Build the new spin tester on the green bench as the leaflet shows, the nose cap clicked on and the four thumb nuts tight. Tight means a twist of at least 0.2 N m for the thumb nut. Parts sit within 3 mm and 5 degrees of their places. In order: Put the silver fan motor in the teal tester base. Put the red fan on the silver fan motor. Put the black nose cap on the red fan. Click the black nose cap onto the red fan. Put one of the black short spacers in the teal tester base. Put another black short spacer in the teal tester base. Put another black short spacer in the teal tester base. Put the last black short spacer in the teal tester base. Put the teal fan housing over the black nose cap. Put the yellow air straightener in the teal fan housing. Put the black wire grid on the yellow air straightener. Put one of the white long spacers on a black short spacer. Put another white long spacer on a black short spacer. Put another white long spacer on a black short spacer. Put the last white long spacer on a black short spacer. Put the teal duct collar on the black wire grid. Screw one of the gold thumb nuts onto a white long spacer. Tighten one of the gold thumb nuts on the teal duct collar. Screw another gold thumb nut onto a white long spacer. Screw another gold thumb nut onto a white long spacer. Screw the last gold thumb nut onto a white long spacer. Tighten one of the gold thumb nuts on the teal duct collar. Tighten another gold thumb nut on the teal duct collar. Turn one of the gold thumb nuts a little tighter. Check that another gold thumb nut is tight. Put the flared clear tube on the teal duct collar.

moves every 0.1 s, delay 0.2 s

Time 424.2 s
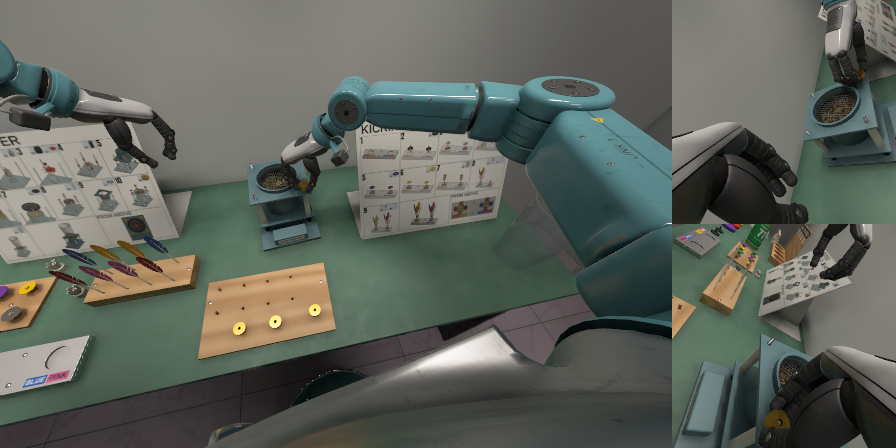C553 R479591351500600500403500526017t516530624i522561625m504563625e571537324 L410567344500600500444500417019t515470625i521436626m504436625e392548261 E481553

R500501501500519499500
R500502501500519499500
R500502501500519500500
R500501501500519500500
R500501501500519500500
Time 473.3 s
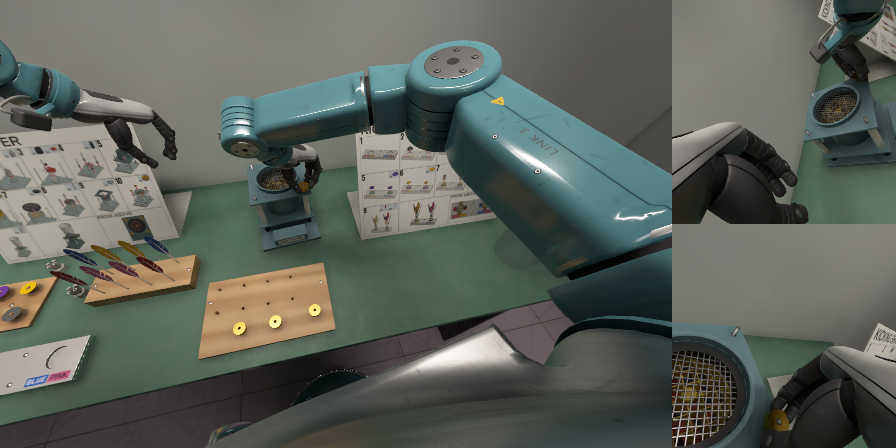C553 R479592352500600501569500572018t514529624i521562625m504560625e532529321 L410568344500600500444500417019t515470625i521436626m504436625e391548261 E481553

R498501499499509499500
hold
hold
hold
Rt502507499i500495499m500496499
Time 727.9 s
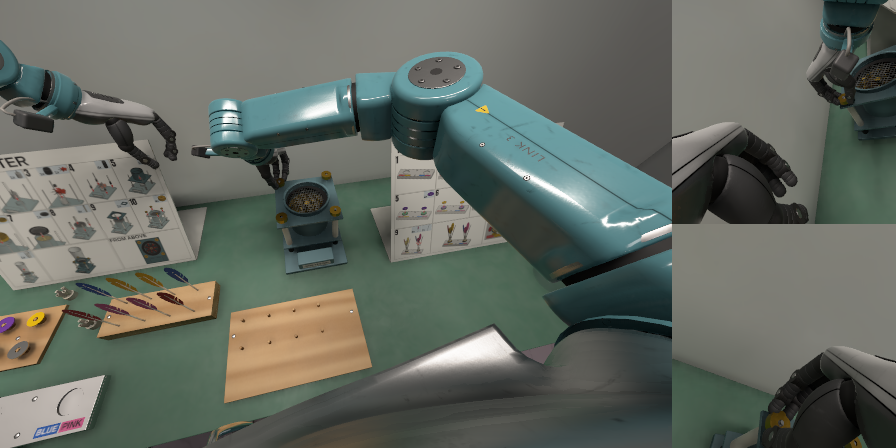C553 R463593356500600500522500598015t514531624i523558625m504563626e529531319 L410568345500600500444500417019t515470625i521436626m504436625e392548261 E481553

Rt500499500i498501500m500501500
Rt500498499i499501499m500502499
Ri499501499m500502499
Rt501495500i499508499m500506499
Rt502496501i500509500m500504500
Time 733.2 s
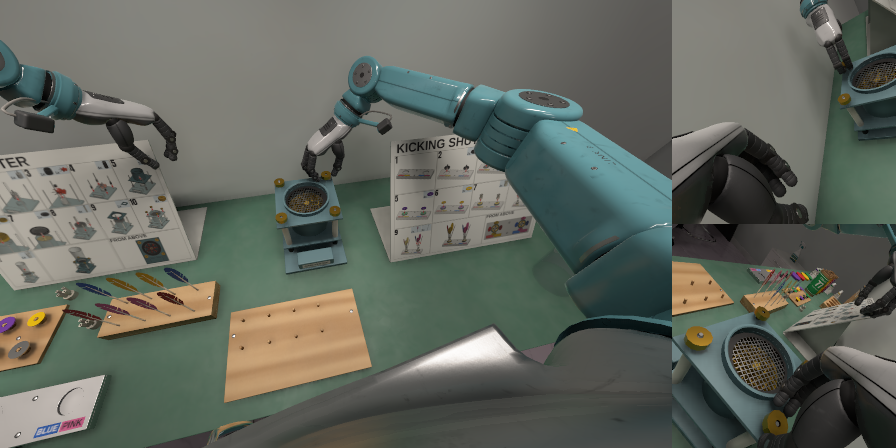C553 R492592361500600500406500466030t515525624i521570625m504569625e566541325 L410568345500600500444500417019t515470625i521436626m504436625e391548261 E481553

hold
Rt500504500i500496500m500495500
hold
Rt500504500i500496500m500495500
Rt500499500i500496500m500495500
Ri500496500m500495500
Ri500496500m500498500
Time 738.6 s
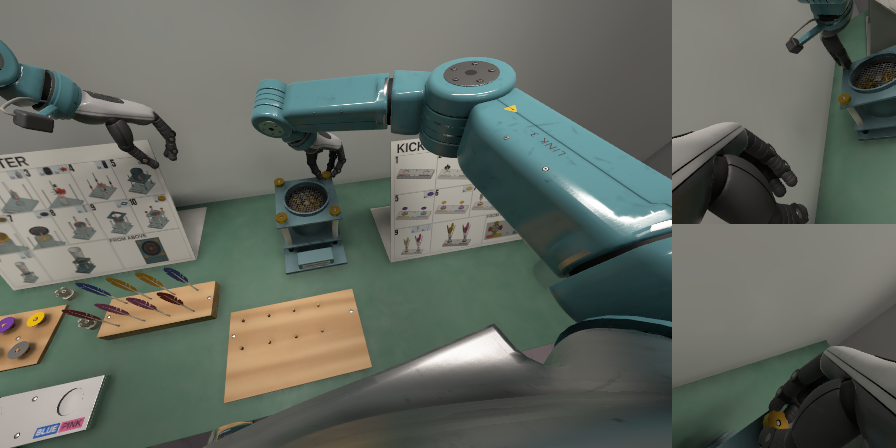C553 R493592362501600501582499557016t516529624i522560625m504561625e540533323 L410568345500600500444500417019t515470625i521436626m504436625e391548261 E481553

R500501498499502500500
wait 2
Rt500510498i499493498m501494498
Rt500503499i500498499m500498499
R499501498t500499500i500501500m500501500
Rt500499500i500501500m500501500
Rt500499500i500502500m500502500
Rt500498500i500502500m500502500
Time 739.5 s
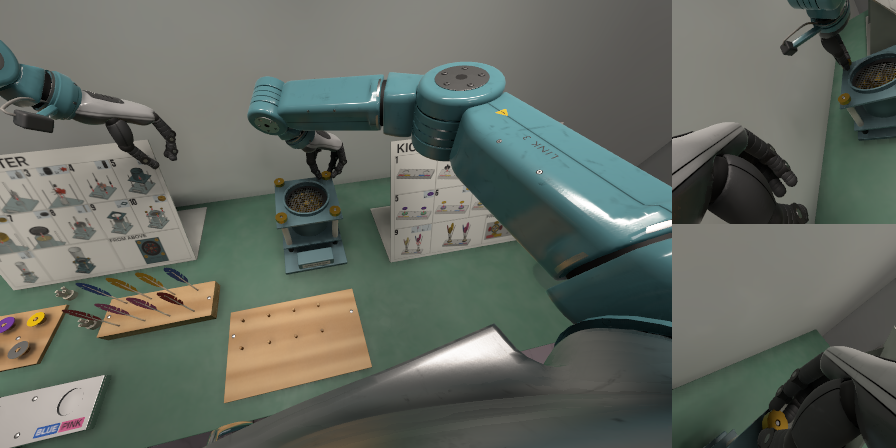C553 R493592362500600500587499550019t517528624i522561626m504562625e537534322 L410568345500600500444500417019t515470625i521436626m504436625e391548261 E481553

Rt499494500i500507500m500507500
Rt499495500i499508500
Rt499498500
Rt499501500i499502500
hold
hold
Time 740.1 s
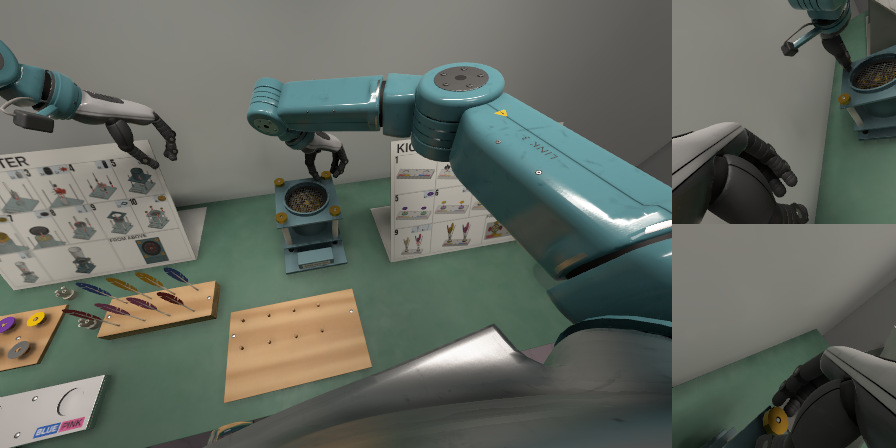C553 R493592362500600500587500550032t516523624i521570626m504570626e537534322 L410568345500600500444500417019t515470625i521436626m504436625e391548261 E481553

R500498500500497500500
R500497500500493500500
R500496500500488500500
R501497500500482500500
R500498500500472500500e525490505
R500499500500463500500
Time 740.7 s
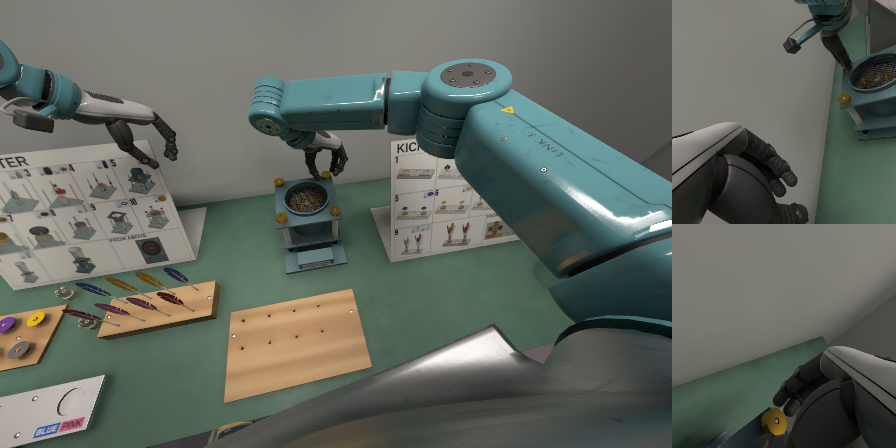C553 R492591362500600500581500558031t515524624i521570626m504570626e539533323 L410568345500600500444500417019t515470625i521436626m504436625e391548261 E481553

R500500499500458500500
R500499499500457500500
R500500499499458500500e538494499
R500500499499458500500
R500500499500457500500
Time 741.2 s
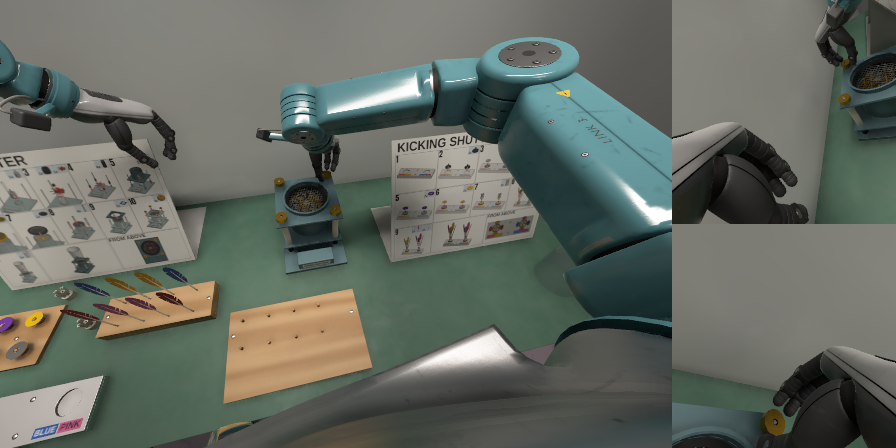C553 R493590361501600501528499596031t515524624i521570626m504570626e556529325 L410568344500600500444500417019t515470625i521436626m504436625e391548261 E481553

R501501499500457500500e535501495
R501501500499458501500
R500500500499458501500
R500500500499459500500
R501500501499460500500
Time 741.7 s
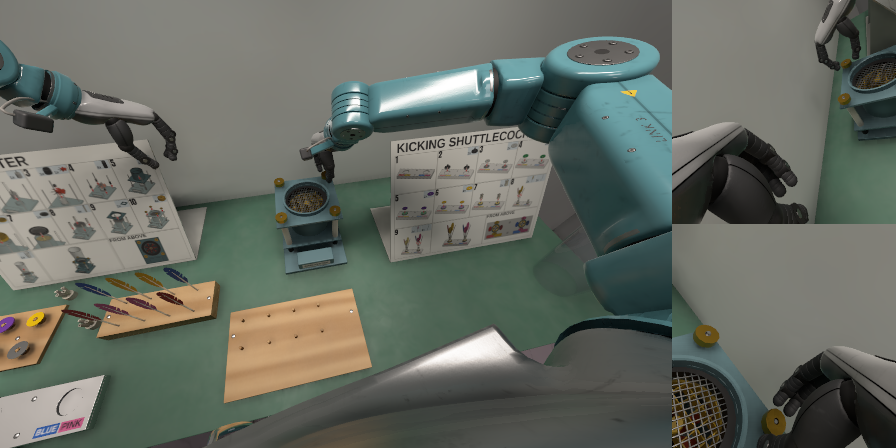C553 R493590361501600501453500588031t515524624i521570626m504570626e574528323 L410568344500600500444500417019t515470625i521436626m504436625e391548261 E481553

R501500501499461501500
R501500501500461501500
R501500500500460500500
R500500500500458500500e482515505
R500501500500463500500
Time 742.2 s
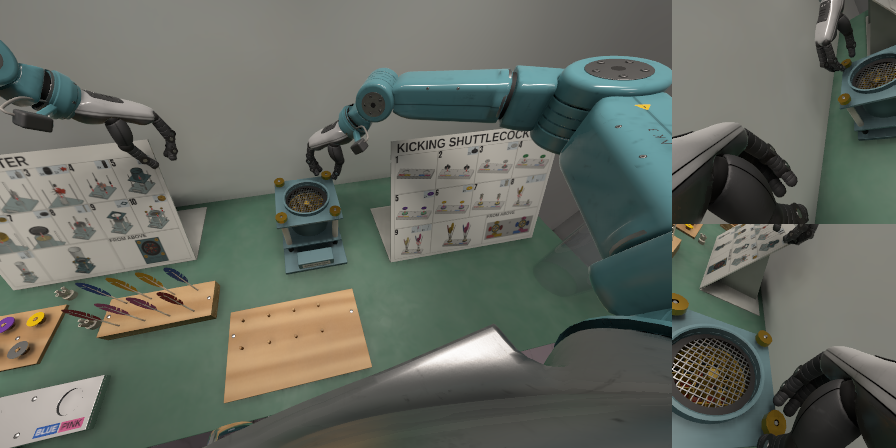C553 R493590361500600500406500534031t515524624i521570626m504570626e579533322 L410568344500600500444500417019t515470625i521436626m504436625e391548261 E481553

R500502499500472500500
R500502499500480500500
R500502500500485500500
R501504501500489500500
R500503500500493500500
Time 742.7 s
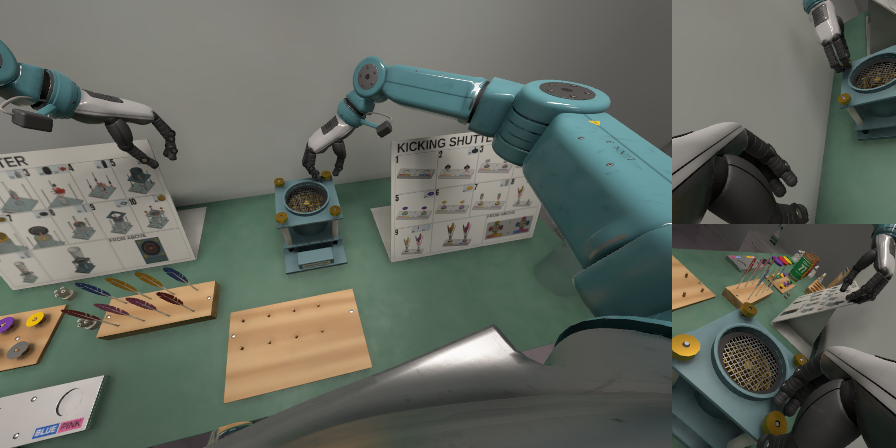C553 R493591361500600500403500477031t515524624i521570626m504570626e570539324 L410568344500600500444500417019t515470625i521436626m504436625e391548261 E481553

R500502500501496499500
hold
hold
hold
hold
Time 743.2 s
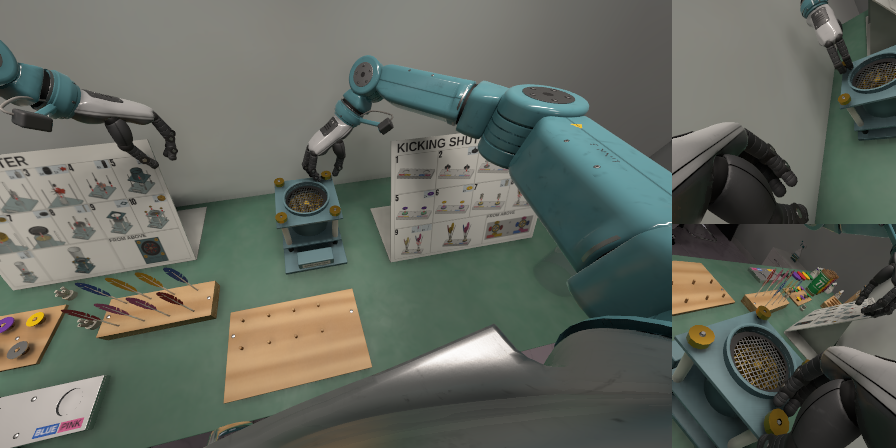C553 R493592361500600501406500465031t515524624i521570625m504570626e566540325 L410568344500600500444500417019t515470625i521436626m504436625e391548261 E481553

Rt500503500i500496500m500496500
Rt500505500i500495500m500494500
Ri500494500
Rt500504500i500494500m500494500
Rt500504500i500494500m500494500
Rt500501500i500498499m500499499
Rt500506498i500496498m500498498
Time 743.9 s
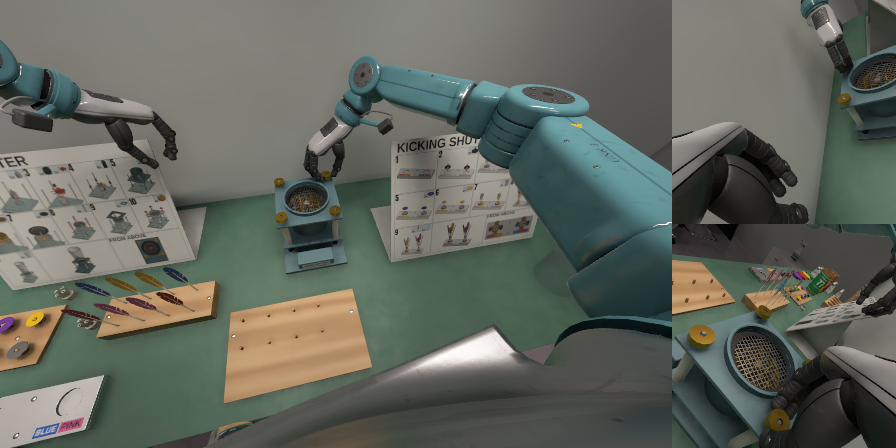C553 R493592361500600501406501465021t515528624i521563626m504564626e566540325 L410568344500600500444500417019t515470625i521436626m504436625e391548261 E481553

Rt501513496i500493497m501496497
Ri500492497
Rt501509497i500494498
Rt501509498
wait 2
R500500500500501500500
R500500500500504500500
R500499499500508501500
R500499500500513501500
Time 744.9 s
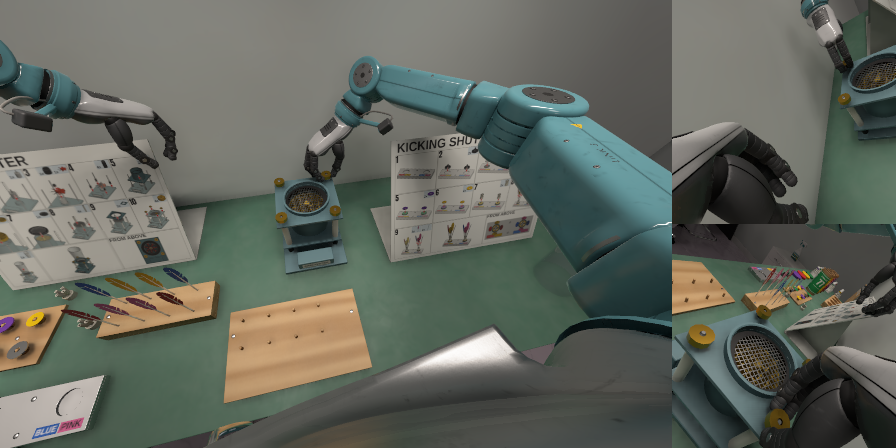C553 R493592361500600501406501466018t516530624i522561625m505564625e566540325 L410568344500600500444500417019t515470625i521436626m504436625e391548261 E481553

R500499500500518500500e515493498
R499499500500523500500
R499500500500527500500
R500499500500528501500
R500499500500529501500t502511497e513483497
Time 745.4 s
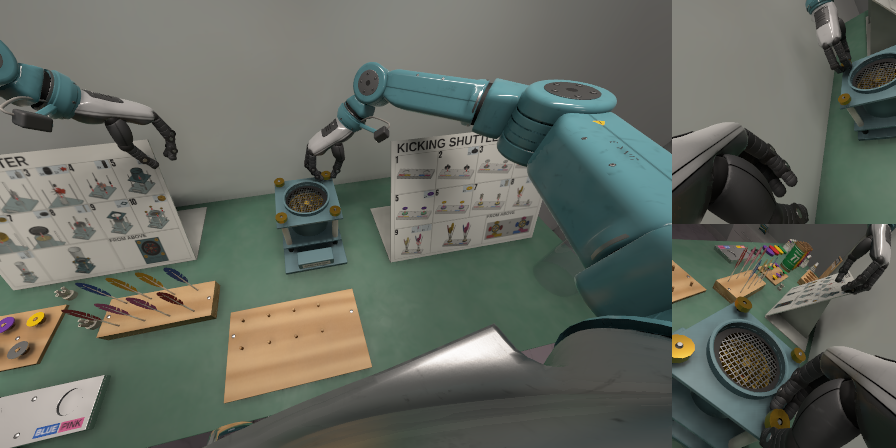C553 R493592361501600501400501492018t515530624i522561625m505564625e573538324 L410568344500600500444500417019t515470625i521436626m504436625e391548261 E481553

R500500500500529500500t502512496i499493498m500494498
R500499500500529500500t502514496i499491498
R500499500500529501500
R500500501500530501500t501513496i499491497
R500500501500530500500m500493498
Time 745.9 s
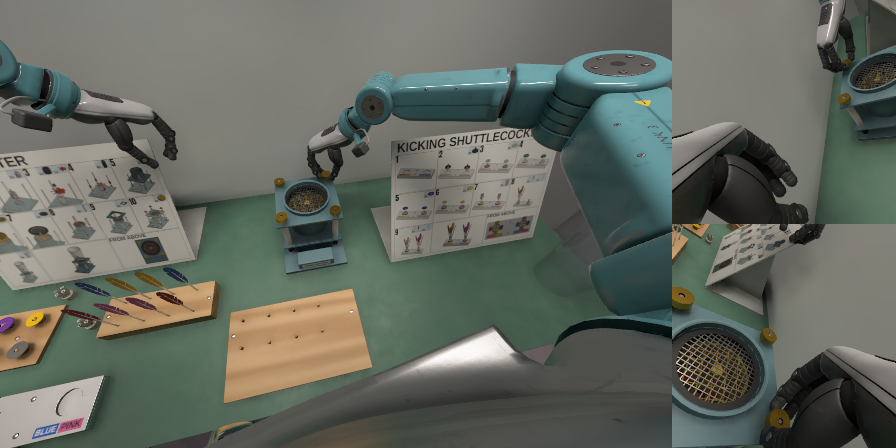C553 R493592361501600501410500543017t516531624i522562625m504564625e579530322 L410568344500600500444500417019t515470625i521436626m504436625e391548261 E481553

R500500501500529500500t501510497i499492497m500494498
R500500501500529500500t501509498i499493498m500495498
R500500501500530500500t500508498i499494498e484497503
R500500500500530500500
R500500500500529500500
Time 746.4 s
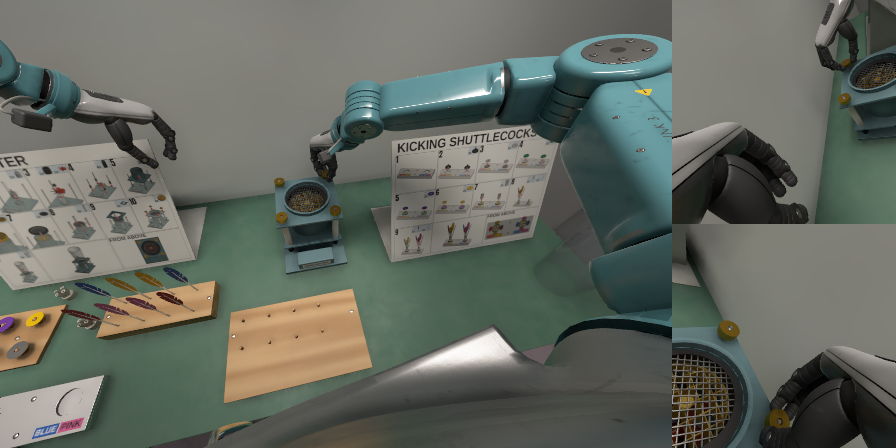C553 R493592361501600501444500583017t516530624i521561625m504564625e576527323 L410568344500600500444500417019t515470625i521436626m504436625e391548261 E481553

R500500500500529500500t500510497
R500500500500529500500t500511497i499492498e476498503
R501500500500529500500t500509497i499494498
R501499500500529500500
R501500500500529500500t500510497i500493498
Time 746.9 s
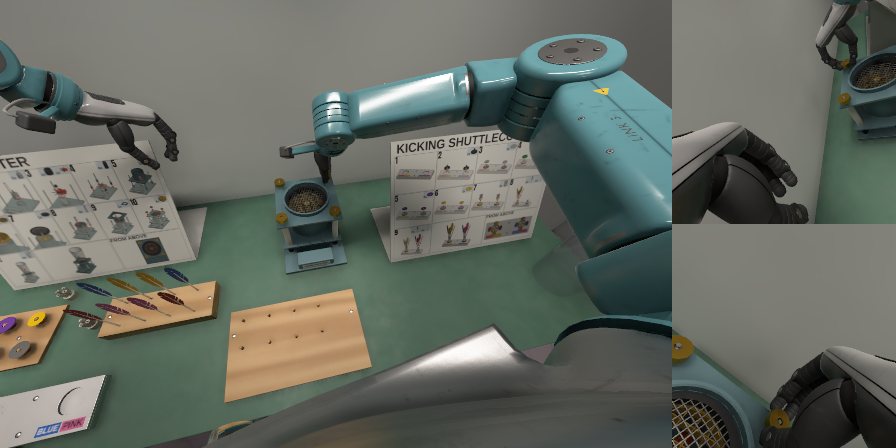C553 R492593362500600500494500600017t516530624i521562625m504564625e564527325 L410569345500600500444500417019t515470625i521436626m504436625e391548261 E481553

R501500500500529500500t500512496i500492497m500495498e473502500
R501499500500529500500t500513496i500491497m500494498
R501499500500529500500i499491497
R501499500500529500500
R501499499500528500500
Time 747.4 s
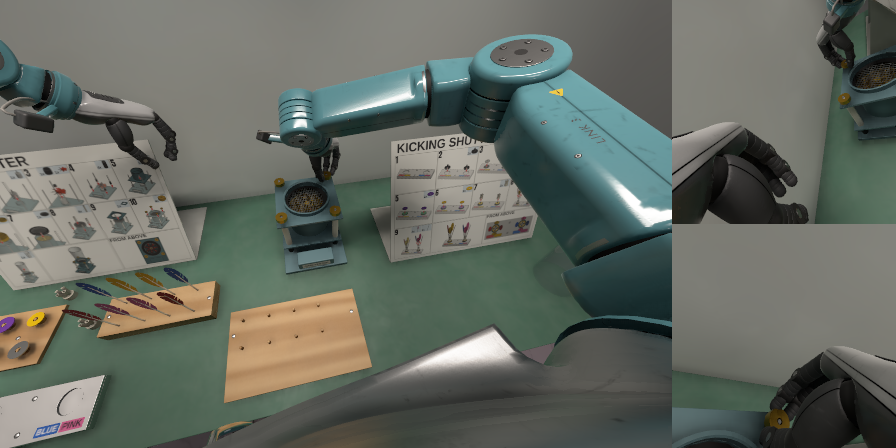C553 R492592362500600500546500589017t516530624i522561625m504563625e551528325 L410568344500600500444500417019t515470625i521436626m504436625e392548261 E481553

R501500499500524500500
R500500499500520500500e481502496
R500500499500515500500
R500500499500511500500
hold
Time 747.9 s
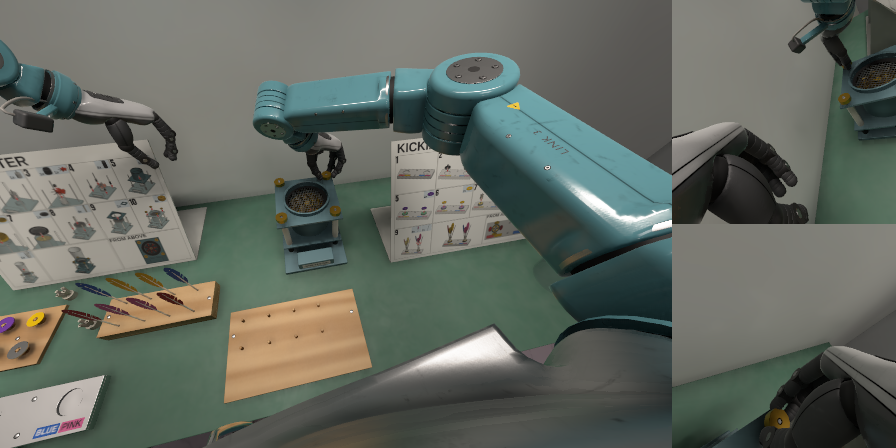C553 R492592362500600501581500559017t516530624i521561625m504563625e539532323 L410568344500600500444500417019t515470625i521436626m504436625e391548261 E481553

hold
R500500499499500500500
hold
hold
hold
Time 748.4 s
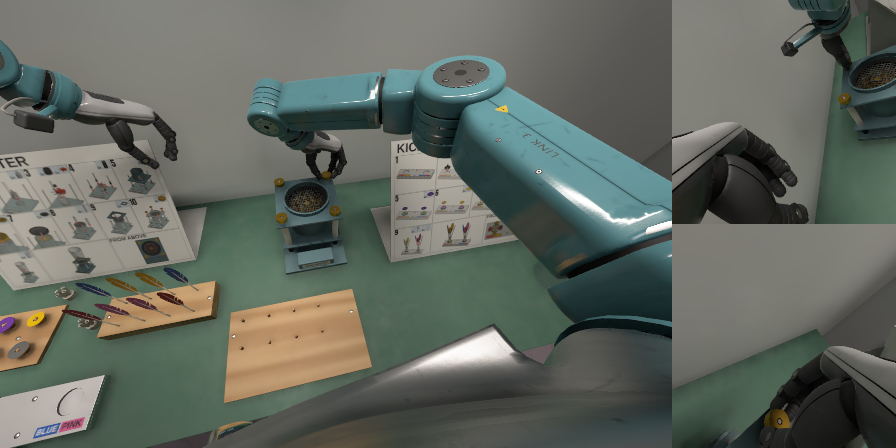C553 R492592362500600501587499550017t516530624i521561625m504563625e536532322 L410568345500600500444500417019t515470625i521436626m504436625e391548261 E481553

Rt499507498i500496499m500497499
Rt500501500i500499500m500499500
Rt500499500i500501500m500501500
Rt500499500i500502500m500502500
Rt500498500i500502500m500503500
R500500500500499500500t500497500i500502500m500503500
Rt500496500i499504500m500504500
Rt500498500
Ri500503500
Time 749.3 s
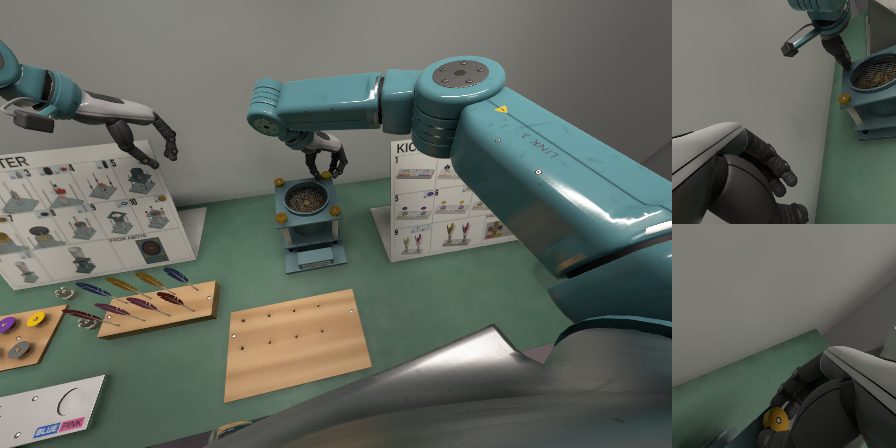C553 R493592362501600500587499550025t516527624i522565625m503567625e536532322 L410568345500600500444500417019t515470625i521436626m504436625e391548261 E481553

Rt499499500i500502500
hold
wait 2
R499499500500497500500m501500500
R499497500500493500500
R500496500500488500500
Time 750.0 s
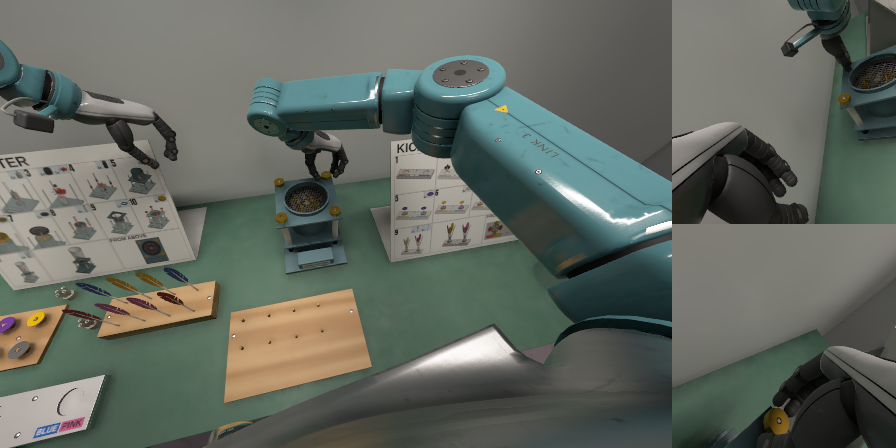C553 R492592362500600500586499550030t516524624i521569625m503569625e536532322 L410568345500600500444500417019t515470625i521436626m504436625e391548261 E481553

R501496500500482500500
R500498500500472500500
R500499499500463500500e532490505
R500500499500458500500
R500500499499457500500
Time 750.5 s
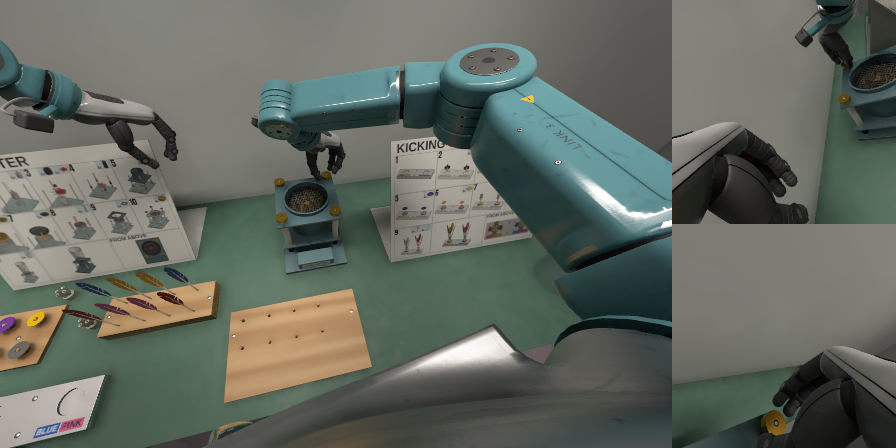C553 R492591362501600501563499577030t516524624i521569625m504569625e544530324 L410568345500600500444500417019t515470625i521436626m504436625e391548261 E481553

R500500499499457500500e538494500
R500500499500458500500
R500500499500458500500
R500500499499457500500
R501500499499457501500e531500494
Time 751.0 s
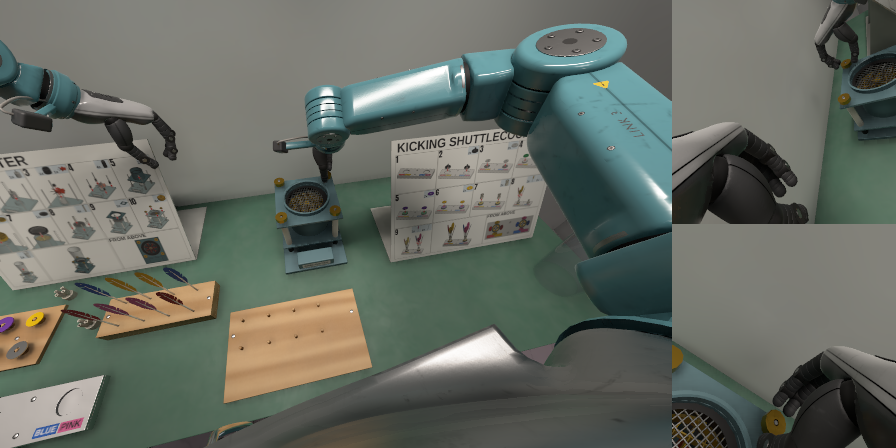C553 R492590361501600501490499600030t516524624i521569625m504569625e563526324 L410568344500600500444500417019t515470625i521436626m504436625e391548261 E481553

R501500500499458501500
R501500500499459500500
R501500500499461500500
R500500501500462501500
R500500501500462501500
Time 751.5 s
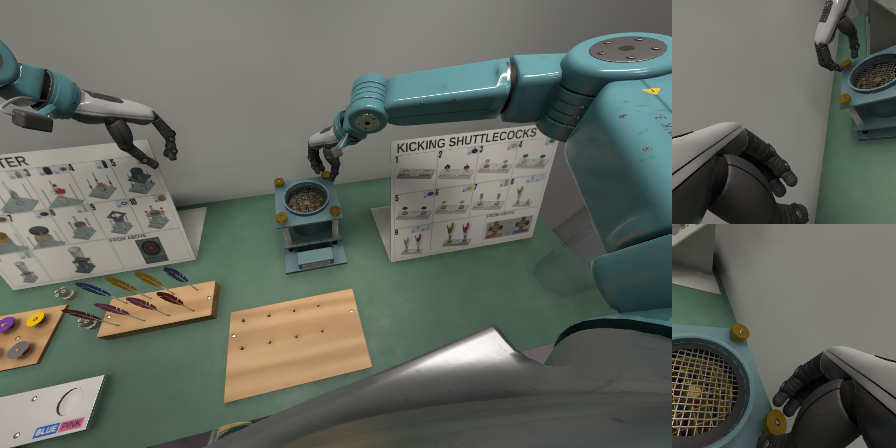C553 R493591361501600500424501565030t516524624i521569625m504569625e577527322 L410568344500600500444500417019t515470625i521436626m504436625e391548261 E481553

R501500500500461500500
R501500500500459500500
R501501500500462500500
R500502499500471500500
R500502499500479500500e482504503
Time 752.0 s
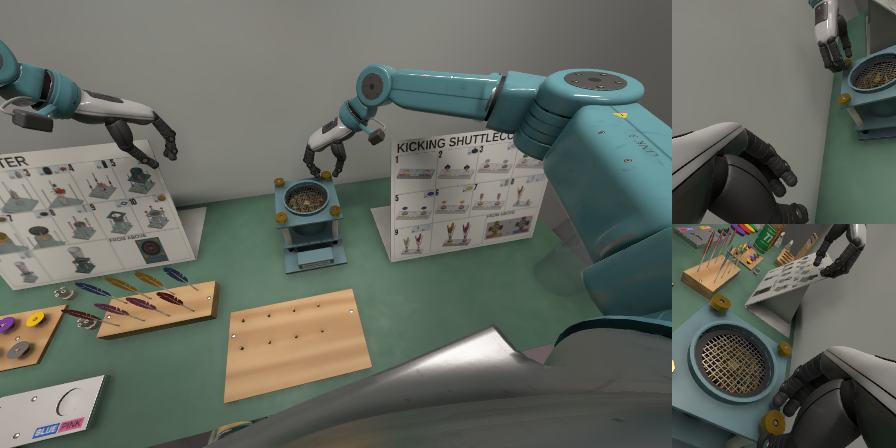C553 R493590361500600500400500500030t516524624i521569625m504569625e576535323 L410568344500600500444500417019t515470625i521436626m504436625e391548261 E481553

R500502500500485500500
R501503501500489499500
R501504500500493499500
R500502500500496500500
R500501500500498500500
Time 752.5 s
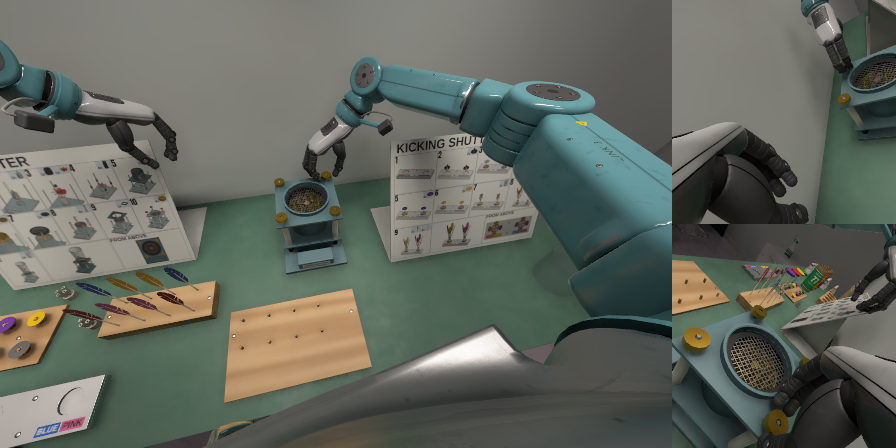C553 R493592361500600500405500468030t516524624i521569625m504569625e567539325 L410568345500600500444500417019t515470625i521436626m504436625e391548261 E481553

hold
Ri500501500
hold
R500500500
Rt500503500i500496500m500495500
Rt500504500
Ri500495500m500495500
Rt499503500i500495500m500494499
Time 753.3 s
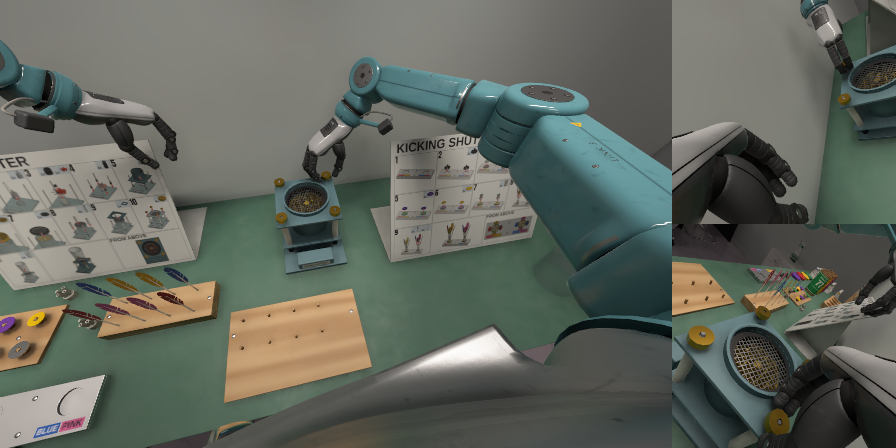C553 R493592361500600500406500466029t516525624i521568625m504568626e566539325 L410568345500600500444500417019t515470625i521436626m504436625e391548261 E481553

Rt499503500i500496500m500499499
Rt500499500i500499500m500499499
Rt501504499i500497499m500498499
Rt501510498i500494498m500495499
hold
Rt501510497i500494498m500495498
Ri499493498m500494498
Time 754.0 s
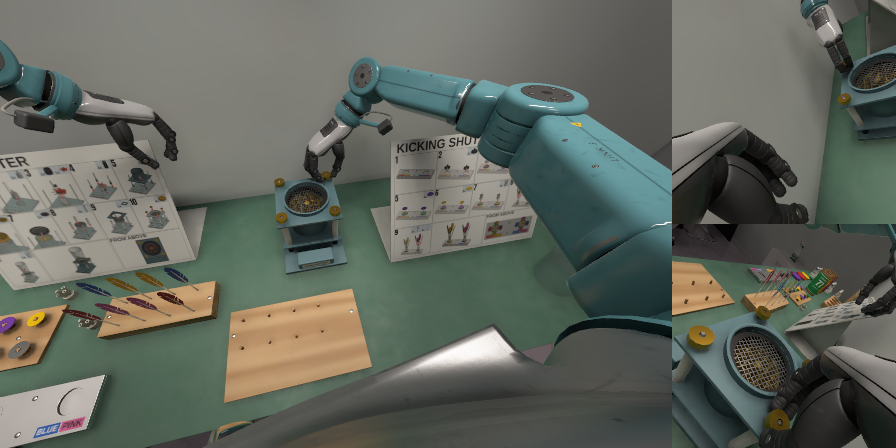C553 R493592361500600500406500466019t516529624i521562625m504564626e566539325 L410568345500600500444500417019t515470625i521436626m504436625e391548261 E481553

hold
hold
R500500500501504500500
R500500500500508500500
R500500500500513500500
R500500500500518500500t500511497
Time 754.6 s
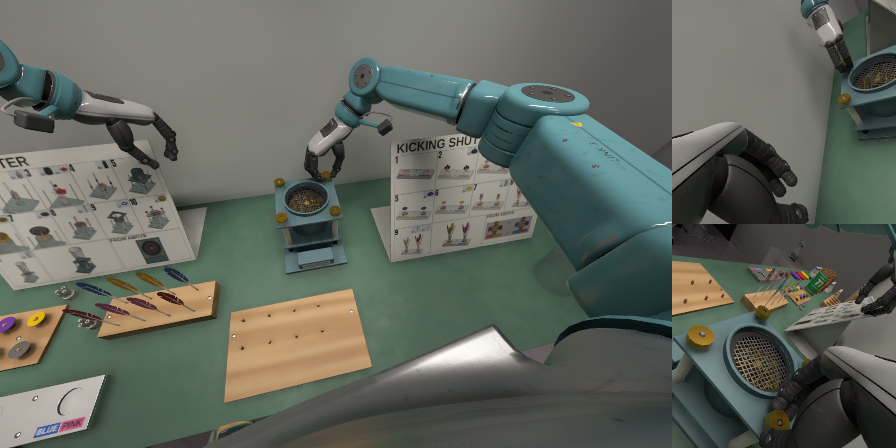C553 R493592361500600500405500468018t516529624i521561625m504563625e567539325 L410568345500600500444500417019t515470625i521436626m504436625e391548261 E481553

R500500500500523500500t500510498e520490497
R500500500500527500500t500511497
R500499501500529500500t501513497i500492498
R500499500500529500500t501514496i500491497m501494498
R500500500501529501500t501515496m501493498
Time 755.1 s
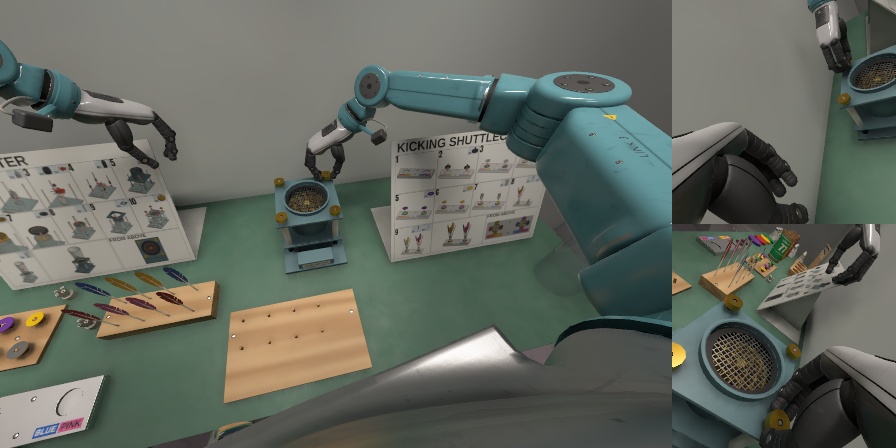C553 R493592361501600500400501502018t515529624i521562625m504563625e575535323 L410568344500600500444500417019t515470625i521436626m504436625e391548261 E481553

R500500500500529501500t501514496
R500500500500529500500
R500500500500529500500
R500500500500530500500e492490501
R500500500500530500500
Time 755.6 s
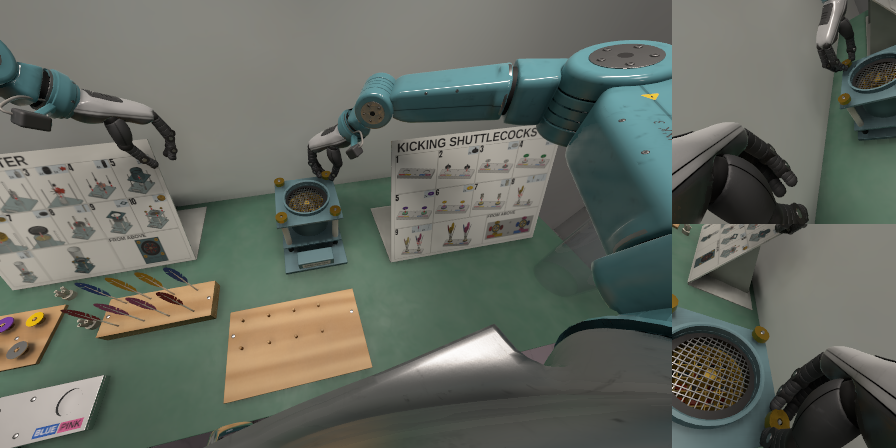C553 R493592361500600501415500552017t515530624i522561625m504563626e579528322 L410568344500600500444500417019t515470625i521436626m504436625e391548261 E481553

R500500500500529500500
R500500500500529500500
R500500500500530500500
R500500500500530500500e478497504
R500500500499529500500
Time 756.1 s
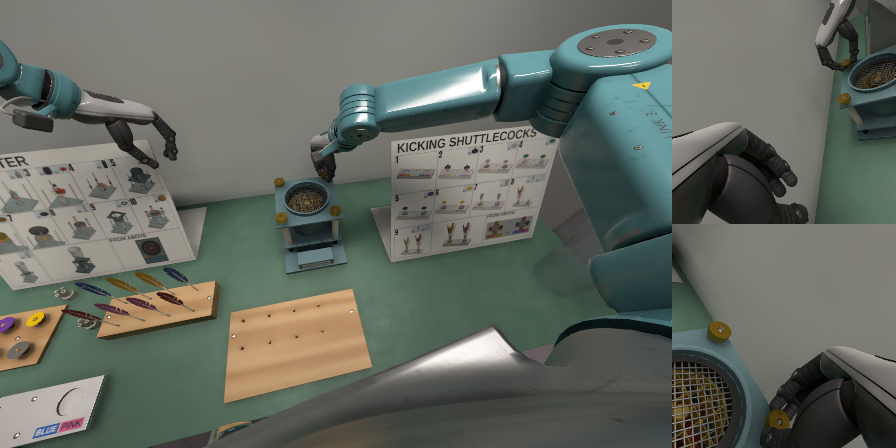C553 R492592361500600501453499588017t515530624i522561625m504563626e573526323 L410568344500600500444500417019t515470625i521436626m504436625e391548261 E481553

R501500500499529500500
R501500500500529500500t502511497i499492498m500493497
R501500500500529499500t501510497i499493498m500494497e472500501
R500500500500529499500t501511497m500493497
R500500499500529500500t500513496i499491497
